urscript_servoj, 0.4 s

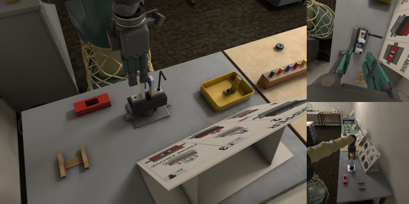R joints 135 26 62 99 -51 -80 -34, 689 -19 199, 0 0 -100, 100 6 0, 38. Torso joints 464. Camera 1069 -88 601, -55 17 -81, 30 96 0
servoj([2.3478, 0.4484, 1.0813, 1.7295, -0.8963, -1.4033, -0.5849])
rq_move(168)
set_torso([0.464])

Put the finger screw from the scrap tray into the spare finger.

servoj([2.3937, 0.4225, 1.0677, 1.6999, -0.8443, -1.4188, -0.4011])
